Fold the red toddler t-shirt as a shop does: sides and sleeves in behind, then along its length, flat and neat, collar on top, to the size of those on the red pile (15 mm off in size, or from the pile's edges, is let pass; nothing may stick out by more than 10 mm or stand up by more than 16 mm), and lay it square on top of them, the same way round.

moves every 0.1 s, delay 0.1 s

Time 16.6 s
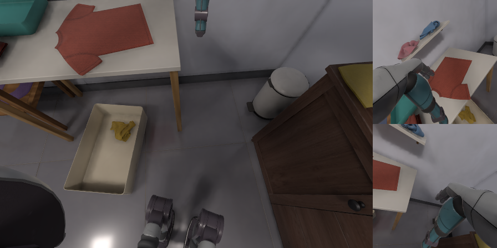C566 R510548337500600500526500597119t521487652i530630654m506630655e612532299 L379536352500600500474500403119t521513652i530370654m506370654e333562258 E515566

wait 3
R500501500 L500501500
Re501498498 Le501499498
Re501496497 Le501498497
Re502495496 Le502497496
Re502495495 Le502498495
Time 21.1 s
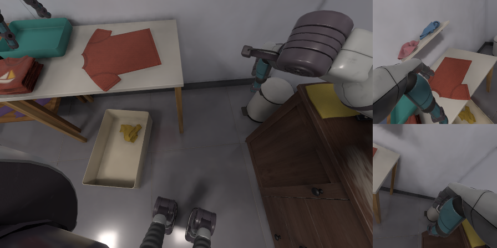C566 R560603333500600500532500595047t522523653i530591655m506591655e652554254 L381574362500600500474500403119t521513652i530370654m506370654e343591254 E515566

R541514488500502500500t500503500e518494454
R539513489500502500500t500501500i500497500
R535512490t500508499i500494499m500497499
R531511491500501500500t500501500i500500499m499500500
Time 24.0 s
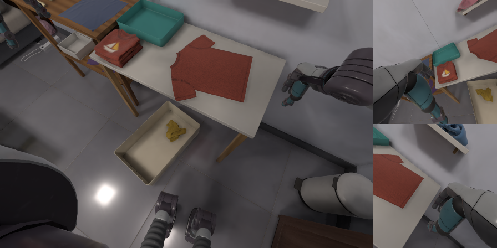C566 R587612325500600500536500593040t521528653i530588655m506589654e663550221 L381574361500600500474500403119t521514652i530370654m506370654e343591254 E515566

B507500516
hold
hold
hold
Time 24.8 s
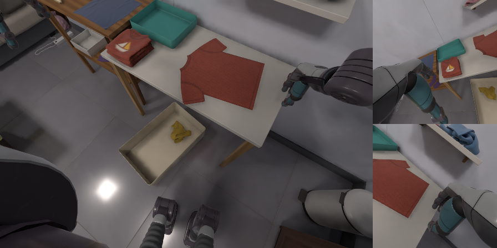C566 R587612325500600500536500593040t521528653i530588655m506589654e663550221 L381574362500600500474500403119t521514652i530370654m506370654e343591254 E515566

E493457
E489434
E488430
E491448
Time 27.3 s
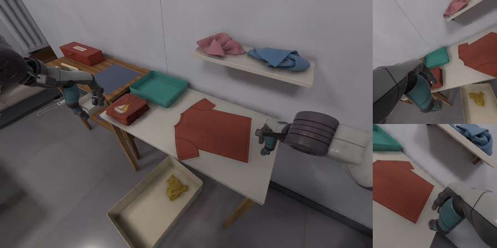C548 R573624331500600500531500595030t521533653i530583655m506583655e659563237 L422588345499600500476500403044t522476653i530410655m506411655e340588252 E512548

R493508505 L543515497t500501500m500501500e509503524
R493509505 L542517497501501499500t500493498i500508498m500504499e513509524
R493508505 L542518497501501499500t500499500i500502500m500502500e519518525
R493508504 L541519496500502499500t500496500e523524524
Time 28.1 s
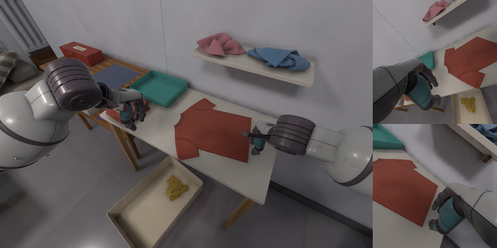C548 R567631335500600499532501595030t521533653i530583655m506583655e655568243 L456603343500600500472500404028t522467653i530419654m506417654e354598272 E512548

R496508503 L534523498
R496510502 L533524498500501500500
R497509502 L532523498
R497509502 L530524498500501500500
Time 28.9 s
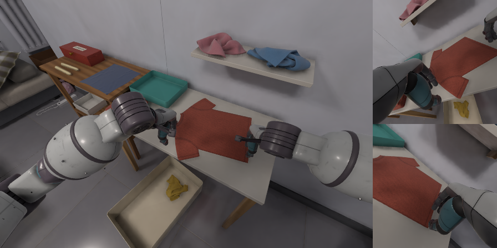C548 R564639337500600500532500595030t521533653i530583655m506583655e653572247 L482623341499600500469499405030t522467654i530417655m506417654e376617280 E512548

R499509501 L522521499
R499509501 L520521499500501500500
R499509501 L518521499
R499508501 L516522499
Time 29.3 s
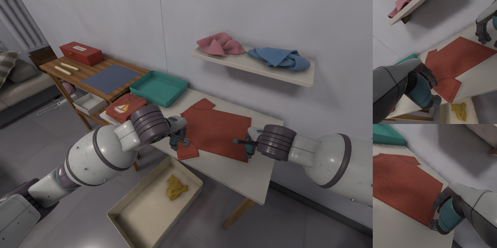C548 R564642337500600500532500595030t521533653i530583655m506583655e652574247 L491632341500600500468500405030t522467654i530417655m506417654e383623279 E512548

R499508500e498501502 L514523500
R499507500 L512523499
R499506501 L510522500
R499506500 L509520499
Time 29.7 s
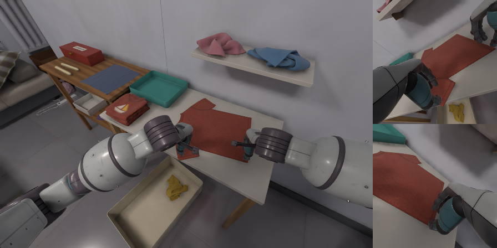C548 R564646338500600500532500595030t521533653i530583655m506583655e651575247 L497642341499600500468500405030t522467654i530417655m506417654e388628277 E512548

R500505500 L507516500
L504509500
hold
hold
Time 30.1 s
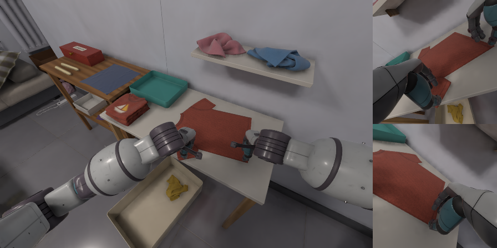C548 R564647338500600500532500595030t521533653i530583655m506583655e651576247 L500647341500600500468500405030t522467654i530417655m506417654e390630275 E512548

L500500500
hold
R500502500501500499500 L500502500501500499500e497498499
R500504500 L500504499e495498497
R499505499502500499500 L500505499502500499500
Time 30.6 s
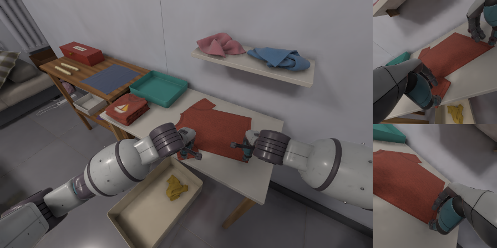C548 R564648338500600501532499595030t521533653i530583655m506583655e651576247 L499648341500600501468501405030t522467654i530417655m506417654e389630274 E512548

R499506499503500499500 L500506499503500499500
R499507499503500499500 L500507499503500499500
R499507499503500499500 L500506500503500499500
R499506500 L500505500
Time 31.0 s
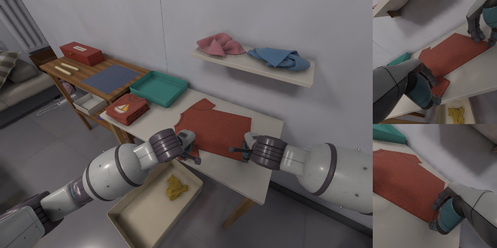C548 R563650338502600504532495595030t521533653i530583655m506583655e650578247 L500650340502600504468505405030t522467654i530417655m506417654e388630272 E512548

R499505500502500500500 L500504500502500499500
L500503500
hold
hold
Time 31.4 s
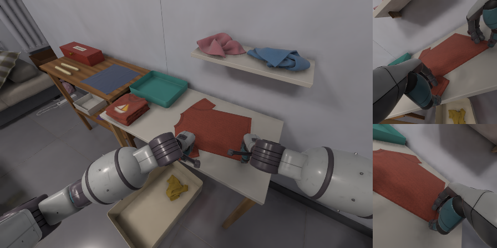C548 R563652338502600506532493595030t521533653i530583655m506583655e650580246 L500652340502600507468507406030t522467654i530417655m506417654e387631270 E512548

hold
R500502500 L500501500
R500503500 L500502500
L500502500
hold
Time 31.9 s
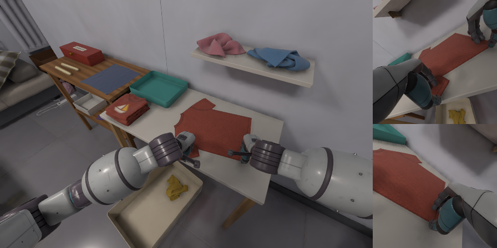C548 R563653338502600506532493595030t521533653i530583655m506583655e650580246 L500653340502600507468507406030t522467654i530417655m506417654e387631270 E512548

R500500500
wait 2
R500501500 L500501500
R500502500 L500502500
R500502500 L500502500
hold
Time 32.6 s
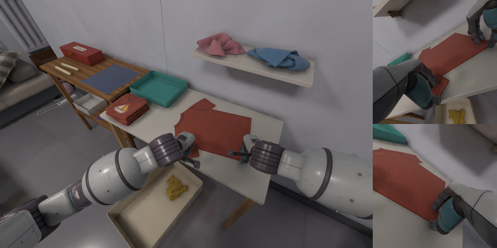C548 R563653338502600506532493595030t521533653i530583655m506583655e650580246 L500653341502600507468507406030t522467654i530417655m506417654e387631269 E512548

hold
R500501500 L500502500
R500502500
R500502500 L500502500
hold
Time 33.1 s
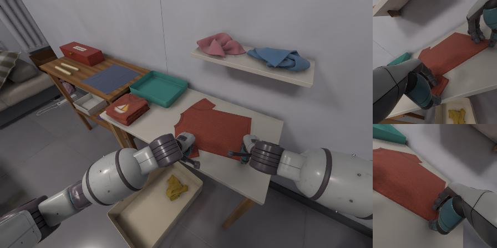C548 R563654338502600506532493595030t521533653i530583655m506583655e650581246 L500654341502600507468507406030t522467654i530417655m506417654e386631269 E512548

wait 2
R500502500 L500501500
R500503500 L500502500
hold
L500501500
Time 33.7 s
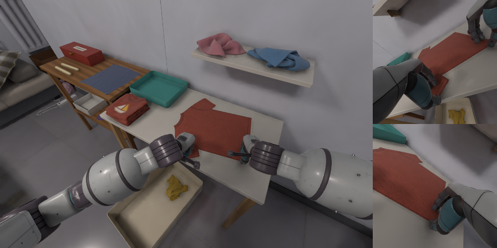C548 R563654338502600506532493595030t521533653i530583655m506583655e650581246 L500654341502600507468507406030t522467654i530417655m506417654e386631269 E512548

Rt501500501
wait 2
L500501500
L500503500
Rt501499500
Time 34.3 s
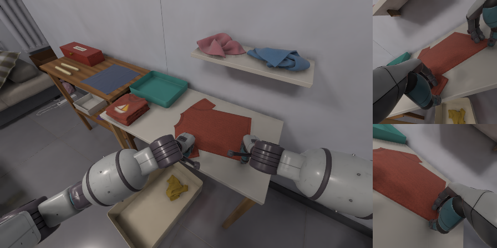C548 R563654338502600506532494595029t521533653i530583655m506583655e650581246 L500655341503600507468507406030t522467654i530417655m506417654e386631269 E512548

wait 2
Lt500501499
Rt501501500i500498500m500497500 Lt500497499i500502500m500501500
R501503501i500499500m500499500 L501501502499500501500i500504500m500504500
R501502502499500500500t501508499i500495499m500497499 L501501503498500501500t501489498i500507498m500503499
R501502503498501500500t502518496i500489497m500495498 L501502503498500501500t502478494i500514496m500506498
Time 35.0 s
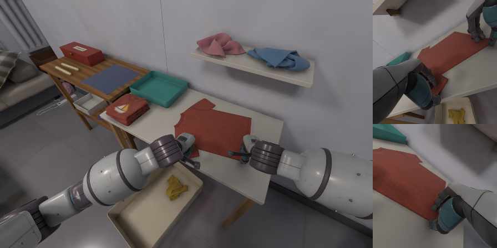C548 R563654338502600506532494595028t521533653i530582655m506582655e650581246 L500655341502600506468506405026t522465653i530419655m506419654e387632269 E512548

R501502504498501500500t502524493i500485496m500492497 L501502503498500501500t503469490i500518494m500508497
Rt501515495i500490497 Lt503472491i500512496m500506498
Rt500501500i500499500m500498500 Lt503476493i500504499
Rt499493502i500503501m500501501 Lt502482495i500497502m500500501
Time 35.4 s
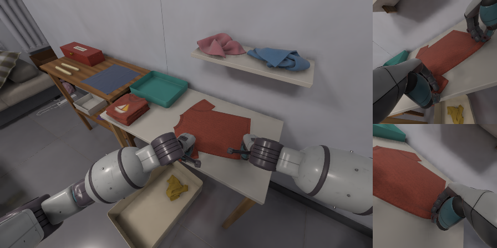C548 R563654339501600504533496594000t523553648i530570652m506574652e650581248 L500656340501600503467503406009t521460652i530436649m506426651e388632270 E512548

Rt499492503i500504502m500502502 Lt502487497i500494503m500499502
Rt499493503 Lt501490498i500494503
Rt500495502i500502501 Lt501491498i500495502m500499501
Rt500497501 Lt501492498
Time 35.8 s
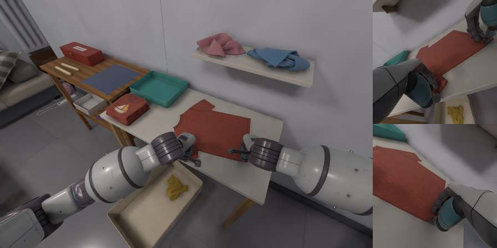C548 R563654339502600504533496594010t522544652i530574654m506576654e649581247 L500655341501600503467503405014t521462654i530430652m506426653e388632271 E512548

R501502501m500499500 Lt501492498i500497501m500498501
Lt501493498i500496501
Rt500498501i500501501 Lt501493499
Lt500494499
Li500497501
Rt500499500
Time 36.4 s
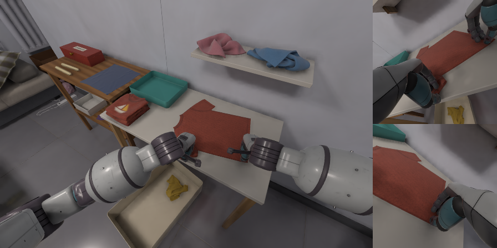C548 R563654339501600504532496594012t522543653i530575654m506575654e650581247 L500655341501600503468503405018t521464654i530427653m506425653e388632271 E512548

Rt500502499i500498499m500499500 L500502504t501490498i500500501m500500501
R501502502 L501502505t501486497i500503500m500501500
R501502503t500503500 L501502505t501484496i500503499
R501502503t500504500i500498500m500499500e501496502 L501502505t501485497i500501500m500501500
Ri500498500m500499500e501496502 Lt501487497i500499500
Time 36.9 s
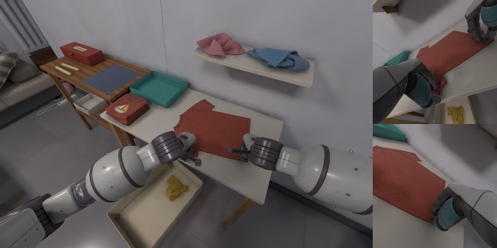C548 R564654340501600504532496594008t522545652i530573653m506574654e649581248 L500655342501600503468503405016t521465654i530430653m506426653e388632271 E512548

R501502502 L501502505t501488498i500498501m500499501
Rt500499500m500499500 Lt501489498
Ri500501500 Lt501490498i500498501
Rt500498501
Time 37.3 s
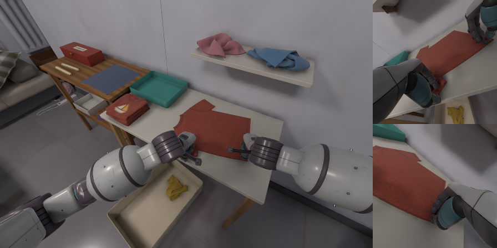C548 R564654340501600504532496595004t522547652i530571653m506573654e650580248 L500655342501600503468503405018t521466655i530429653m506426654e389632271 E512548

Rt500499500i500500501 L500502504t501487497i500499500m500500501
Rt500506498i500496499m500498499 L500502505t502480495i500504499m500502499
R501502502t501513495i500491497m500495498 Lt503473492i500508497m500504498
R501501503t501513496i500491497 L501502506t503469491i500510497m500505498
R501501503t501509497i500494498 L501502507t503470491i500506498
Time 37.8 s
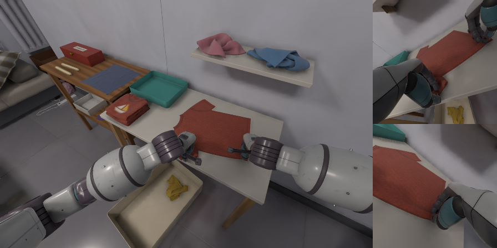C548 R564655340502600504532496594000t522552650i530569653m506569652e650580248 L500655342501600503467503405013t521465655i530435652m506429652e389632272 E512548

R501501503m500499500
Rt501505499 Lt503471492
Rt501503500i499495499m500500501 Lt503474493i500499501
Rt501502500i499496499 Lt502475494i500498502m500500501
Rt501505498i499494498m500499500 Lt503473492i500500501m500501500
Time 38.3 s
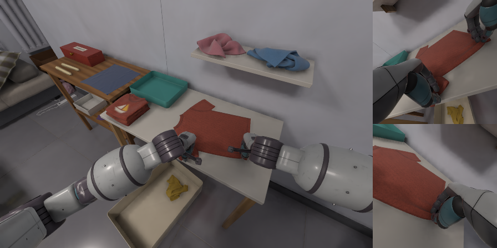C548 R564654341502600504532496594000t521553651i530568654m506568653e650580249 L500655342500600502467502406010t521465655i530438651m506431652e389632272 E512548

Rt503516493i500487495m500494498 L501502507t504461487i500508497m500505499
Rt504525488i500481491m501491496 Lt505454482i500513493m500507497
R500502502t504524489 L501502508t505454482m500506497
R501502503 Lt506454482i499506497m500504498
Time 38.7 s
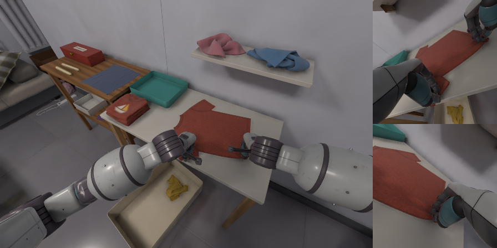C548 R564654341502600504532496594000t521558649i531565652m506564651e650580249 L500655342500600502467502406001t520463655i530447647m506437650e389632272 E512548

R501502503t504521490i497484493 Li499503499
hold
Ri497482492 Lt506454482i500505498m500501500
Rm500494498
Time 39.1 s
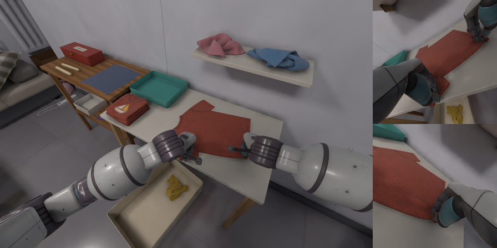C548 R564654341502600504532496594000t520558649i529567653m506564651e650580249 L501655342500600501467501406000t520463655i529447648m506440649e389632272 E512548

Rt506522490 Lm500502501
Ri502480491 Lt506453481i500505497m500502500
R501503502 Li500506498
R501503503i501479491 Lm501502499
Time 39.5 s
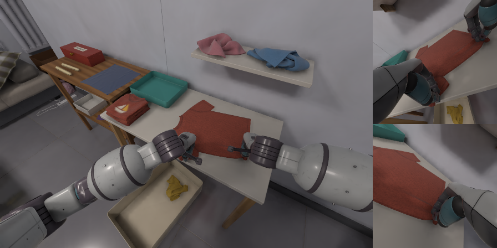C548 R564654341502600504533496594000t519558649i529567654m506564652e650580249 L501655342500600501467501406000t520462655i530448647m506441650e389632272 E512548

Rt506522489m501493496 Lt506453481
Lt506453481i499502499
hold
Rt507523489 Lt506453481
hold
Li499503498
hold
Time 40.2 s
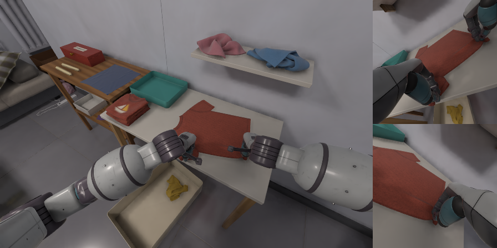C548 R564654342502600504532496594000t518558649i526568654m506565653e650580249 L501655342500600501467501406000t520461655i530450647m507443649e389632272 E512548

hold
Li500504498
L500501509
R500501502 L499500504
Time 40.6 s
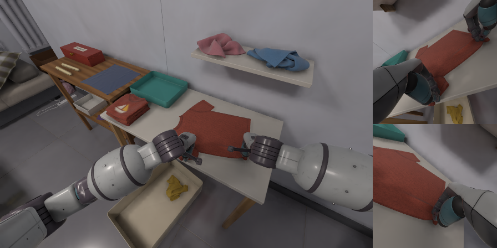C548 R564654342502600504532496594000t518558649i526568654m506565653e649580249 L501655342500600501467501405000t520461655i529450647m507443649e389632272 E512548

R500499502 L499498502i499502499
R500496502 L500494504i498503498
R501494501499500500500 L501490506
R501493501498500501500 L501486507500500500500i498507496e501496510
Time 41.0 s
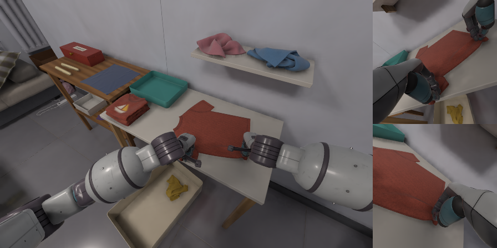C548 R564654341502600504532496594000t518558649i526568654m506565653e649579249 L500655340500600502468502405000t519457655i531448649m507441650e388632270 E512548

R501494502498500501500 L501488504498500500500t506463484i498508496e503496512
R500494502498500501500 L500491502498500500500t505470488i498505498m500503500e503497509
R500495501498500501500 L500493501499500500500t504477492i499501500m499501501
Lt505480493i502500500
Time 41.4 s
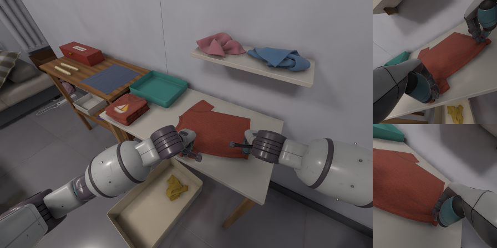C548 R564650341500600501533499595000t518558649i526568654m506565653e650577249 L500649341501600501468501405000t518452654i528443651m507437652e389630274 E512548

Li501501500m500501500
R500500500 Lm500502499
hold
hold
Lt505482494
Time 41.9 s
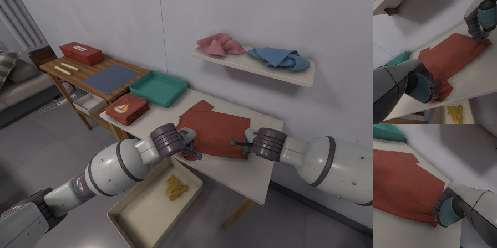C548 R564650341500600500533500595000t518558649i526568654m506565653e650577249 L500649341500600500468501405000t518451653i530442651m505435653e389630275 E512548

R500499499
R500498499
R500498499
hold
hold
